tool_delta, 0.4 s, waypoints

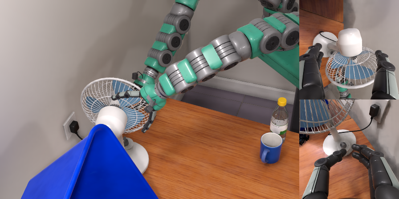R -176 1341 1456, -53 56 -63, -72 10 69, 12, tips 0 -15 146, 12 14 146, -12 14 146. L -150 1143 1220, -72 68 11, -63 -72 29, 126, tips 0 75 145, 12 -74 147, -12 -74 147. Camera 1481, -5 67 75, 100 8 0

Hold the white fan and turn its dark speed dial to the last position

R499480517506501502501t500500500i500501501m500501501 L501500506500500499500
